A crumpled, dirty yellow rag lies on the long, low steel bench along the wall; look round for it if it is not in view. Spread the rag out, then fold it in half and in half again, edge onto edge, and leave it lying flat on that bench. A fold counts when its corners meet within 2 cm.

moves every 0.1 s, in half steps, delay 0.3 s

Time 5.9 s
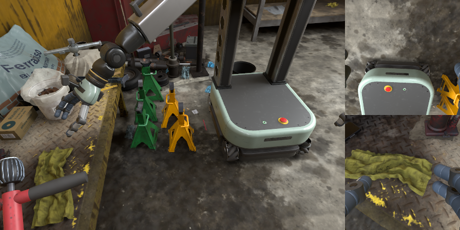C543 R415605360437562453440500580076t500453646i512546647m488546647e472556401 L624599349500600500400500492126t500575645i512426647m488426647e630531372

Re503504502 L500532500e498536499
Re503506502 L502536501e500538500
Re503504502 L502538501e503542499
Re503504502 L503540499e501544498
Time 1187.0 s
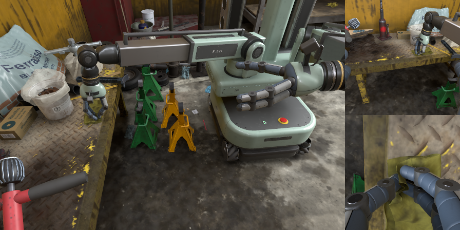C543 R416638404489598486403486478000t500493647i512505648m488505648e447582420 L536566348404518520520500598126t500575645i512426647m488426647e605562358

hold
hold
hold
hold
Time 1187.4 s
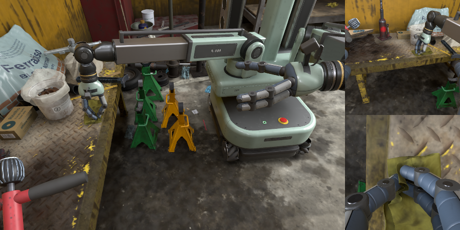C543 R416638404495598479403490478000t500493647i512505648m488505648e443582425 L536566348404518520520500598126t500575645i512426647m488426647e605562358

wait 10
Rt500496499
hold
Rt500493501
Rt500491502i500493496
Rt500490502
Rt500491502
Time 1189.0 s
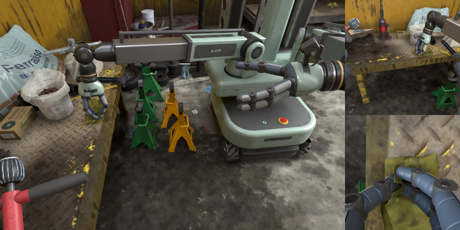C543 R416638404495598479403490478000t500487647i512500646m488499646e443582425 L536566348404518520520500598126t500575645i512426647m488426647e605562358

Rt500491501
Rt500491501
Rt500491501
Rt500491501
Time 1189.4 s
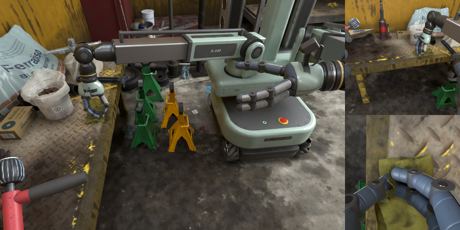C543 R416638404495598479403490478000t500480648i512495643m488493643e442582425 L536566348404518520520500598126t500575645i512426647m488426647e605562358

Rt500491500
Rt500492500
Rt500493500
Rt500492500
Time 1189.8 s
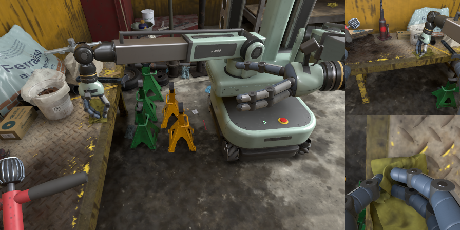C543 R416638404495598479403490478006t500469649i512494643m488492642e442582425 L536566348404518520520500598126t500575645i512426647m488426647e605562358

Rt500498498
Rt500495499
Rt500493499
Rt500490499
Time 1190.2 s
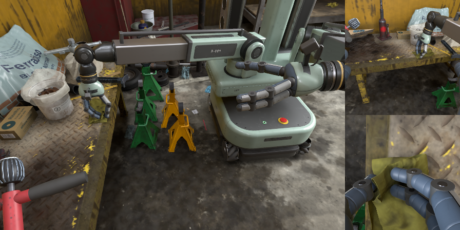C543 R416638404495598479403490478016t500460649i512494643m488492642e443582425 L536566348404518520520500598126t500575645i512426647m488426647e605562358

Rt500491499
Rt500492499
Rt500492498
hold
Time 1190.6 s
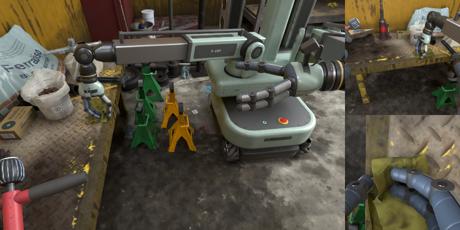C543 R416638404495598479403490478023t500453648i512494643m488492642e443582425 L536566348404518520520500598126t500575645i512426647m488426647e605562358

hold
hold
R498498499
R494498499
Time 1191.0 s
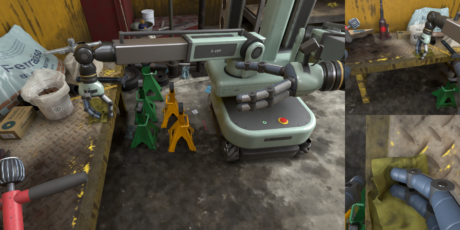C543 R416638404495598479403490478032t500444646i512494643m488492642e443582425 L536566348404518520520500598126t500575645i512426647m488426647e605562358

R488498497
R482498499
R480498498
R479498500
R482498499
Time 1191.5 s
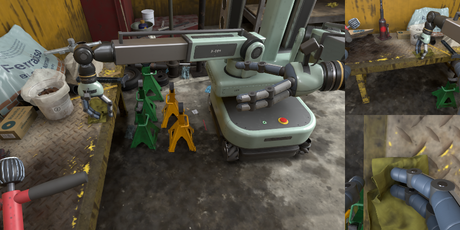C543 R415639404495598479403490478032t500444645i512494643m488492642e442582425 L536566348404518520520500598126t500575645i512426647m488426647e605562358

R484498500
R489496498
hold
hold
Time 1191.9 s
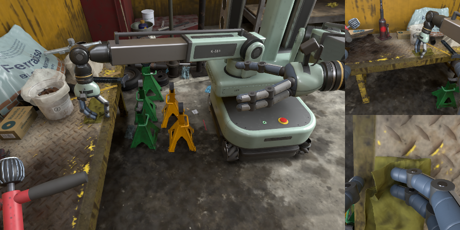C543 R411639403495598479403490478032t500444645i512494643m488492642e438582425 L536566348404518520520500598126t500575645i512426647m488426647e605562358

hold
R502492501501502503500
R502484501503502506500
R502474501506504513500
R501464505509506519500
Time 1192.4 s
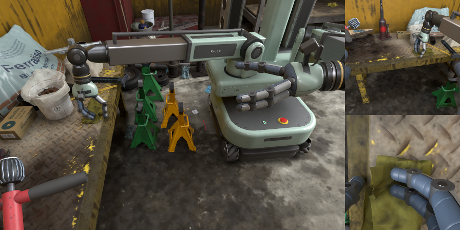C543 R410639403495598479403490478032t500444645i512494643m488492642e437582424 L536566348404518520520500598126t500575645i512426647m488426647e605562358

R503456511513510529500
R504454516515512534500
R503456523516514537500
R503462527512512535500
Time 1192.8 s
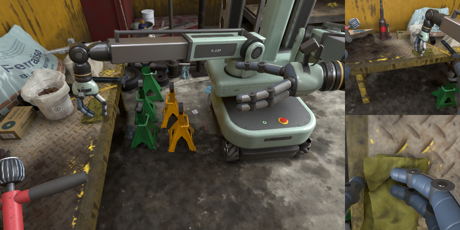C543 R410635404489598482403485480032t500444645i512494643m488492642e440580423 L536566348404518520520500598126t500575645i512426647m488426647e605562358

R501476522509508524500
hold
hold
hold
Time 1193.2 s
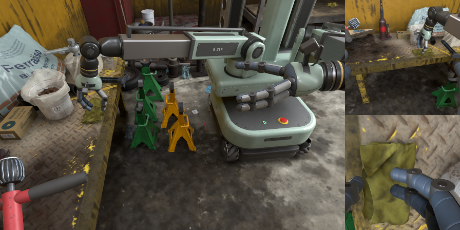C543 R410629407469595491407468485032t500444645i512494643m488492642e452576422 L536566348404518520520500598126t500575645i512426647m488426647e605562358

hold
R503496499497510501500t500524500i500517504m500517504
R504496500493518500500t500512500i500547504m500546505
R506494501490522501500t500497500i500556504m500555505
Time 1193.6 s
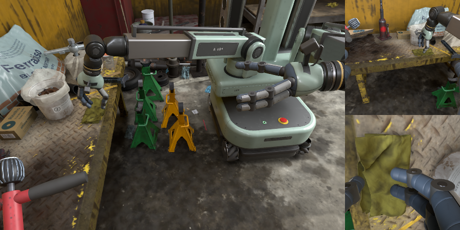C543 R409627409463593494408463486032t500444645i512494643m488492642e454576422 L536566348404518520520500598126t500575645i512426647m488426647e605562358

R505494503489524503500
R505494503489524503500i500524498m500528498
R505496503489526503500
R506496501490524501500i500504499
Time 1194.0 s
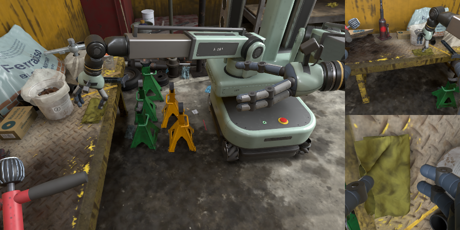C543 R410627409463593494407462496068t500452646i512538649m488534649e455576422 L536566348404518520520500598126t500575645i512426647m488426647e605562358

R506496501492524502500
R505496503492524502500
R505494503490526501500
R505496503489526503500
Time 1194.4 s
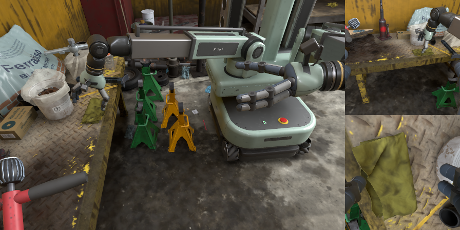C543 R411627410461592494408461511091t500445646i512553647m488553647e457576423 L536566348404518520520500598126t500575645i512426647m488426647e605562358

R506496501489524503500
R506496501489524503500
R506496501490524501500
R506496501490524501500
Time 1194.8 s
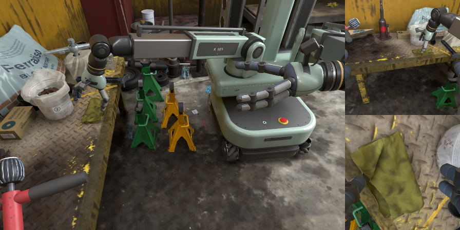C543 R411627410459591495412461527092t500445646i512554647m488554647e459576423 L536566348404518520520500598126t500575645i512426647m488426647e605562358

R504496500490524501500
R503498502489526503500
R505498503489526503500
R505498503490526501500
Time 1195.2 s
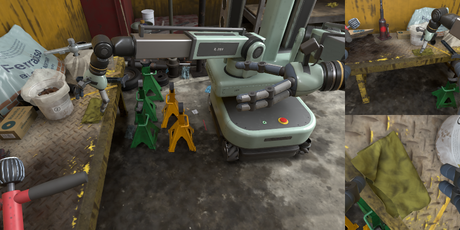C543 R412627410457590495417463541092t500445646i512554647m488554647e461576423 L536566348404518520520500598126t500575645i512426647m488426647e605562358

R506498501490524501500
R506498501492524502500
R506498501492524502500
R506498501489524503500
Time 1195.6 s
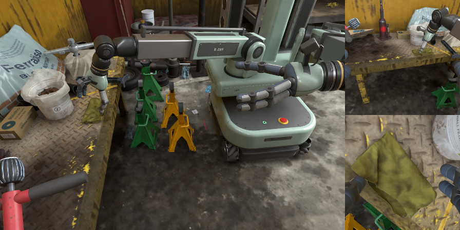C543 R413627411456590496424465555092t500445646i512554647m488554647e462577423 L536566348404518520520500598126t500575645i512426647m488426647e605562358

R505500503489524503500
R505500503489526503500
R505500503490526501500
R506500501490524501500
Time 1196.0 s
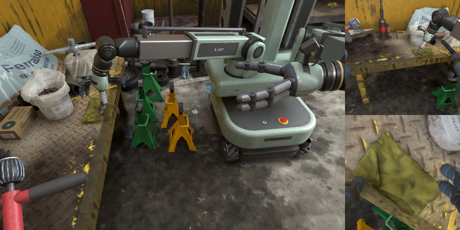C543 R413627411454589497433468567092t500445646i512554647m488554647e464577423 L536566348404518520520500598126t500575645i512426647m488426647e605562358

R506500501490524501500
R506502501490524501500
R505502503490526501500
R503502502490526501500
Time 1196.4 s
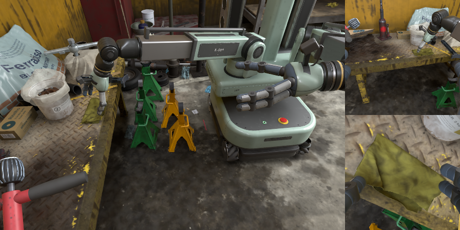C543 R414627411453588499444472578092t500445646i512554647m488554647e465578423 L536566348404518520520500598126t500575645i512426647m488426647e605562358

R503502502491524504500
R506502501491524504500
R506502501489524503500
R506502501490526501500
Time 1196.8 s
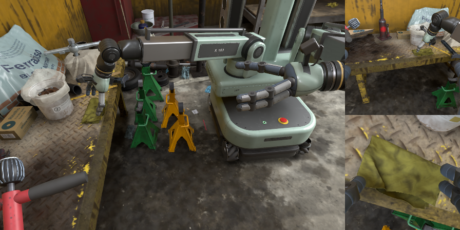C543 R415628412452588501457476587092t500445646i512554647m488554647e466579422 L536566348404518520520500598126t500575645i512426647m488426647e605562358

R505502503490524501500
R506502501490524501500
R506502501490524501500
R504502500490524501500
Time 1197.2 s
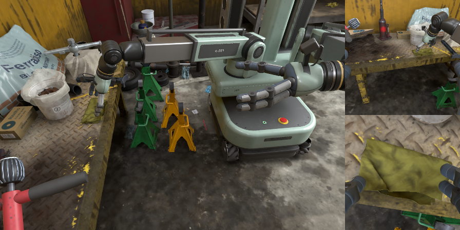C543 R415629412451587502470481594092t500445646i512554647m488554647e467580422 L536566348404518520520500598126t500575645i512426647m488426647e605562358

R503504502489526503500
R505504503489526503500
R505504503489526503500
R506502501490524501500
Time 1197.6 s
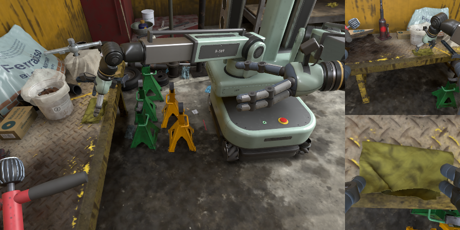C543 R416630413451587504484486598092t500445646i512554647m488554647e468581421 L536566348404518520520500598126t500575645i512426647m488426647e605562358

R504502500492522502500
R503500502495516501500
hold
R502498501
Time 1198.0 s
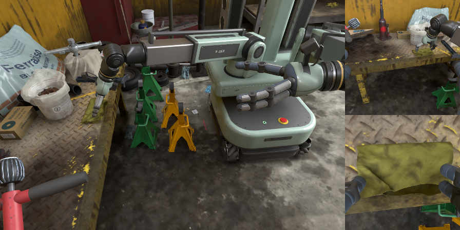C543 R417631413451587506498492600092t500445646i512554647m488554647e469582420 L536566348404518520520500598126t500575645i512426647m488426647e605562358

hold
hold
R504508500
R507518500
R507524500500498500500
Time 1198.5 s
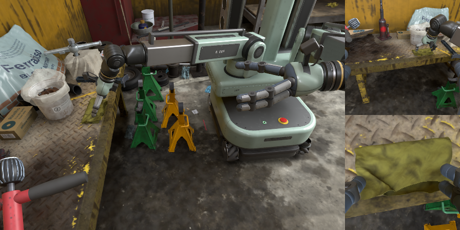C543 R417631413451587507504494600092t500445646i512554647m488554647e469582420 L536566348404518520520500598126t500575645i512426647m488426647e605562358

R504526500
R500522500
R500518500
R500514500
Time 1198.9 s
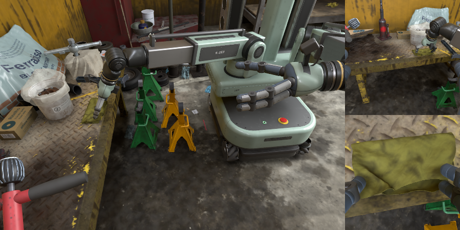C543 R418634413451587507503494600092t500445646i512554647m488554647e470584420 L536566348404518520520500598126t500575645i512426647m488426647e605562358

R502512501497500501500
hold
hold
hold
